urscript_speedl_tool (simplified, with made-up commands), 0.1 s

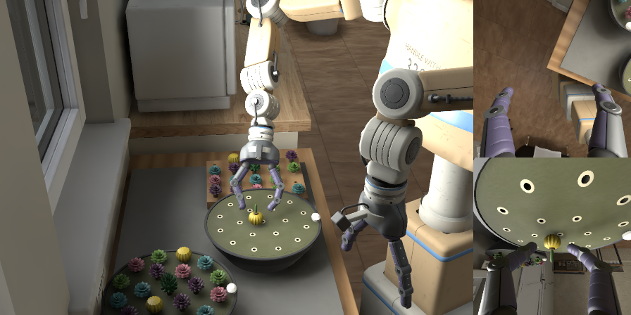R 30 855 1179, -8 74 -66, 99 0 -12, 49, tips 0 -33 146, 0 33 147. L 208 682 757, 0 100 0, -47 0 88, 126, tips 0 75 146, 0 -74 147. Base. Camera 982, -1 53 85, 100 2 0

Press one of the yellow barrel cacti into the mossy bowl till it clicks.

right: speedl(in_tool([-0.003, 0.004, 0.043, 0.00, 0.00, 0.00]), a=5)
right: rq_move(154)
right: set_thumb([0.000, 0.000, 0.000])
right: set_index([0.000, 0.000, 0.000])
left: speedl(in_tool([0.000, 0.000, 0.000, 0.00, 0.00, 0.00]), a=5)
left: rq_move(0)
left: set_thumb([0.000, 0.000, 0.000])
left: set_index([0.000, 0.000, 0.000])
set_base([0.000, 0.000, 0.00])
